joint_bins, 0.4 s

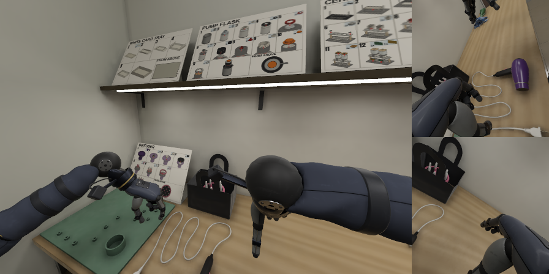R joints 114 7 -84 106 -102 98 -82, 434 76 235, 0 0 -100, 100 0 0, 96, tips 15 -12 123, 21 106 124, 4 106 125, -13 107 122, -28 104 102. L joints 128 105 -103 121 111 -82 -26, 354 397 172, 0 -1 -100, -69 72 -1, 26, tips 15 -19 124, 16 -76 125, 6 -44 74, -10 -40 66, -22 -39 60. Torso joints 578. Base. Head 32 14. Camera 129 49 540, 83 51 -25, 52 -85 0

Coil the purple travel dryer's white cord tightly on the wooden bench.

128 128 128 128 128 128 128 255 128 128 128 128 128 128 128 128 128 128 128 128 128 128 128 122 142 123 129 147 111 67 69 128 128 128 128 128 128 128 128 128 128 128 128 128 128 128 128 128 128 128 128 128
